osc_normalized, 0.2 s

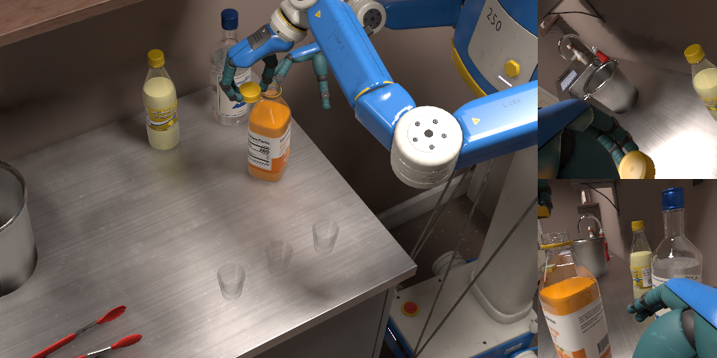R 382 -255 109, 48 62 -63, 84 -53 12, 96, tips 15 -12 123, 21 106 124, 4 106 125. L 532 -160 275, 1 0 -100, -99 12 -1, 31, tips 16 -23 124, 22 -69 125, 4 -69 125. Base. Camera 990 839 1303, -29 -59 -76, -90 43 2

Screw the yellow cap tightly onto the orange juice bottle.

[0.012, 0.041, 0.027, 0.183, -0.084, -0.098, -1.00, 0.000, 0.000, 0.000, 0.000, 0.000, 0.000, 0.000, 0.000, 0.000, -0.143, -0.090, 0.001, -0.002, 0.009, 0.025, 0.66, 0.000, 0.000, 0.000, 0.000, 0.000, 0.000, 0.000, 0.000, 0.000, 0.000, 0.000, 0.000]
